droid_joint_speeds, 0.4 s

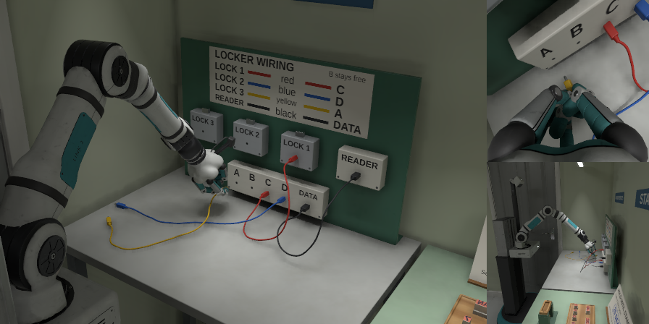R joints -13 41 92 126 -22 59, 777 85 68, 58 -18 -80, -82 -6 -58, 16, tips 0 20 122, -21 6 83, 12 9 142, -11 8 142, 11 14 100. Torso joints 613. Base. Camera -394 -711 788, 77 48 -41, 53 -85 1

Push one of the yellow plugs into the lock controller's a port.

[0.02, 0.15, -0.22, 0.11, -0.02, -0.16, 0.99, 0.000, 0.000, 0.000, 0.000, 0.000, 0.000, 0.000, 0.000, 0.000, 0.000, 0.000, 0.000, 0.000, 0.000, 0.000, 0.000, 0.000, 0.000, 0.000]
